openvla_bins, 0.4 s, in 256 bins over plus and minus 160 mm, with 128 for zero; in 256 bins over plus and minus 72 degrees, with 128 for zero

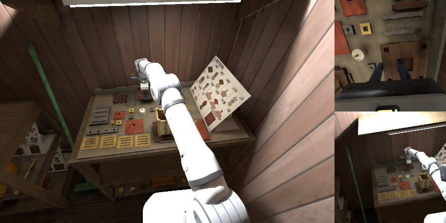R -142 -106 983, 0 69 73, -13 -72 68, 41. Head -6 46. Camera 722, 0 -69 -72

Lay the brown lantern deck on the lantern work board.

128 138 138 128 128 128 77 128 128
